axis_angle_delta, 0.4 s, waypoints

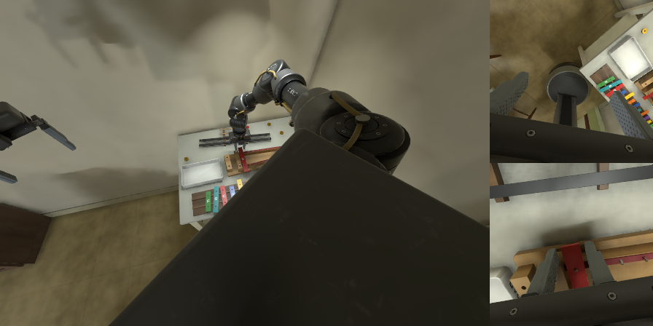R 508 -479 61, 0 0 -100, -57 -82 0, 36. L 590 102 503, 0 0 -100, 0 -100 0, 110. Base. Head -49 57. Camera 97 -53 818, 36 -41 -84, -75 -66 0

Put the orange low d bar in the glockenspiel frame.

right position: -3.3 0.4 3.5
left position: 0.0 0.0 0.0
base: 0.0 0.0 0.0
head: 0.1 0.0
